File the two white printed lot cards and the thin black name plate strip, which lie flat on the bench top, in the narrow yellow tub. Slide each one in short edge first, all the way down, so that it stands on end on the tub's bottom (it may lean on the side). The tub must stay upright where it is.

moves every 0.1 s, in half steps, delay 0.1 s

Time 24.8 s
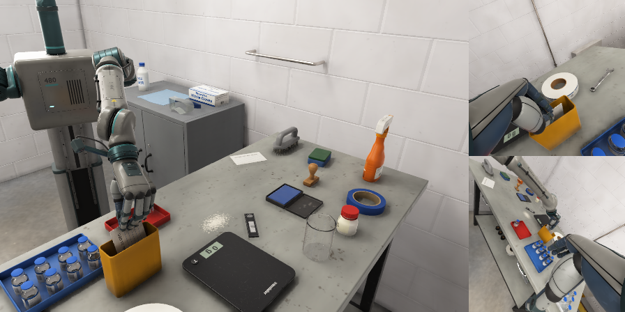C527 R347568423500600500596500473093t515490622i521603619m504605623r487605619l472601598e255552470 L445614391486595473431510572000t514459622i520447620m503449622r488451618l472449606e409554503

L500510500i499514494
Li497512495
L500502500
Li500516493r501502499
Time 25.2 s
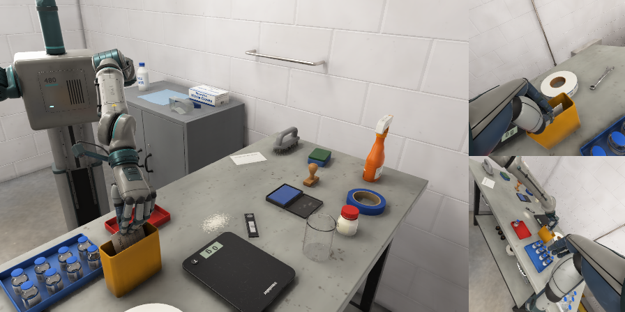C527 R347568423500600500596500473093t515490622i521603619m504605623r487605619l472601598e255552470 L445616391486595473431510572000t514459621i519447621m503448622r487451618l472449606e409555503

hold
Lt503476488i499515494l501502500
Lt501488495i497507498m501503499r500501499l500500501
L500500500t499500500i499499500m500499500r500501500l500499500
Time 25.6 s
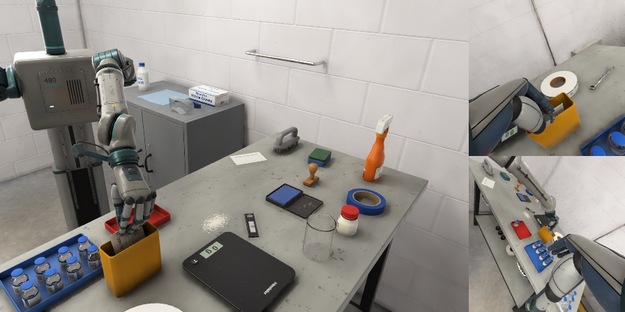C527 R347568423500600500596500473093t515490622i521603619m504605623r487605619l472601598e255552470 L445616391486595473431510572000t515459622i521448620m503448622r488450618l472450606e409555503

L500498500t500502500i500497501m500498500r500498500l499497500
Lt500503499i500495501m499496499r500496500l499496500
L501498501t500503499i500496501m499496500r499496500l499497500
L501496501i500497501m500496500r499495500l499498500
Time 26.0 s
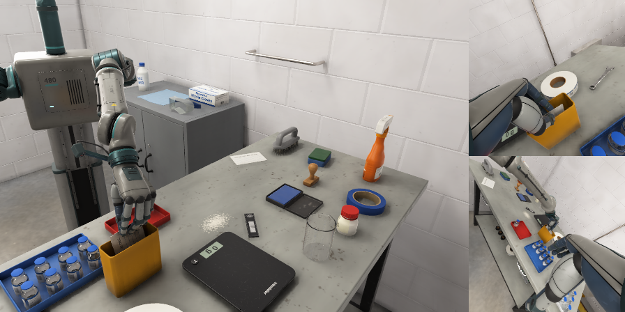C527 R347568423500600500596500473093t515490622i521603619m504605623r487605619l472601598e255552470 L445616391486595473431510572003t515462621i521443622m503445622r487447618l471447607e409555503

L500490500r500495501l500497501
L500484500m501498500l501495501
L500470500t501500501m501499501r501497501l501495501
L500454500l501496500
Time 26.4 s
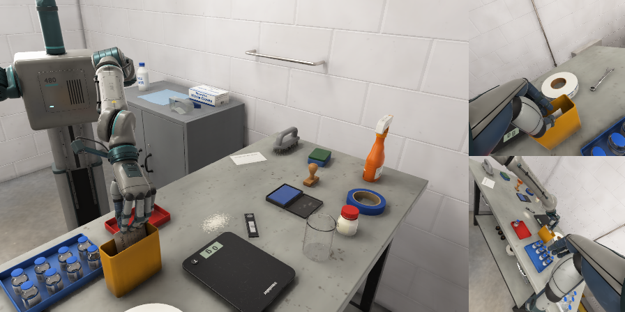C527 R347568423500600500596500473093t515490622i521603619m504605623r487605619l472601598e255552470 L445613391486595473431510572008t514464621i521441622m504442622r487442619l471442608e409554503

L499454501
L499464501i500499500
L501482501m500499500
hold
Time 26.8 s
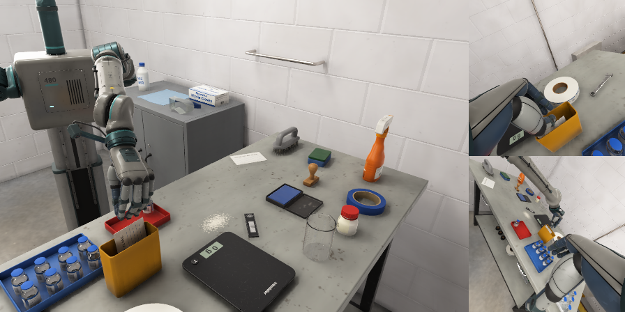C527 R347568423500600500596500473093t515490622i521603619m504605623r487605619l472601598e255552470 L444604391486595473431510572008t515464622i521441622m504441623r488441619l472439608e409550504

hold
L500500500
hold
L504502504500498500500
L515508511501494501500t500501500r500499500l500499500
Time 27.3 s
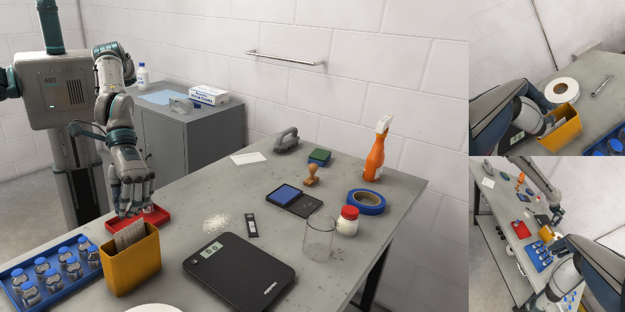C527 R347568423500600500596500473093t515490622i521603619m504605623r487605619l472601598e255552470 L445604391486595473431510572009t515464622i521440622m504440623r488441619l472439607e409550505

L534516523503488500500t500502500i500498501m500498500r500497500l500497500
L558526537506484500500t500501500i500499500m500499500r500499500l500499500
L570532550507480499500t500505500i500495501m500495500r500495500l500495500
L574534557507478499500t500502500i500497501m500498500r500498500l500498500
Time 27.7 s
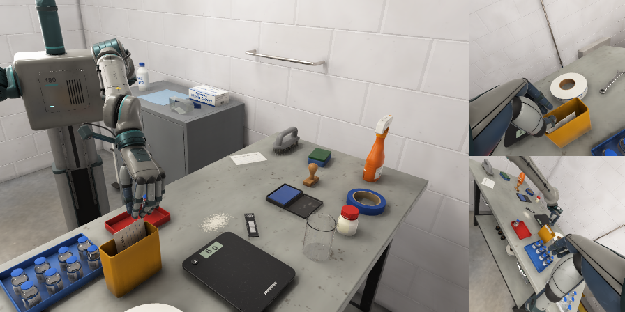C527 R347568423500600500596500473093t515490622i521603619m504605623r487605619l472601598e255552470 L452608396488596474426508566011t515465622i521439622m504439623r488439619l472437608e410548506

L578534562509476498500t500508500i500493501m500493500r500493500l500493500
L579532563509476498500t500503500i500496500m500497500r500497500l500497500
L581532562507476499500t500508500i500492500m500492500r500492500l501495500
L582534563508476500500t500503500i500496500m500497500r500497500
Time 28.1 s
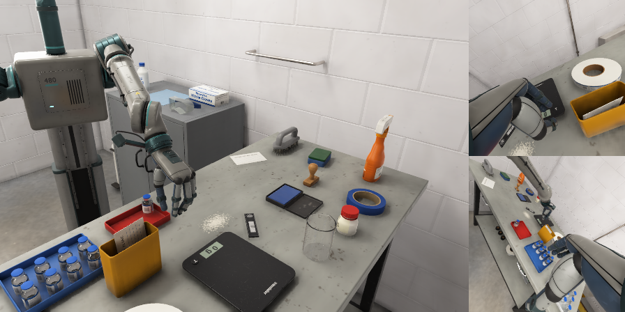C527 R347568423500600500596500473093t515490622i521603619m504605623r487605619l472601598e255552470 L468615410493597478415506553024t515471622i521433623m504433623r488433619l472431608e411545507

L581536562510478499500t500509500i500492500m500492500r500492500l500491499
L579536560509478498500t500503500i500497500m500497500r500497500l500497500
L581536559509476498500t500508500i500493500m500492500r500492500l500492499
L580532555509476498500
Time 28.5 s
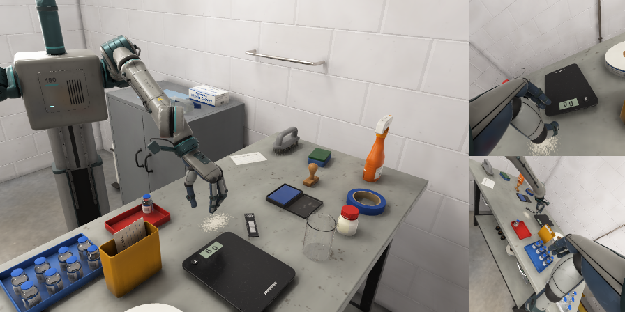C527 R347568423500600500596500473093t515490622i521603619m504605623r487605619l472601598e255552470 L486622424496598483407503538038t515478622i521425623m504426623r488426620l472424607e416547508

L578544550509474498500
L573560547510472499500
L567562544510474499500
L564552544509476498500
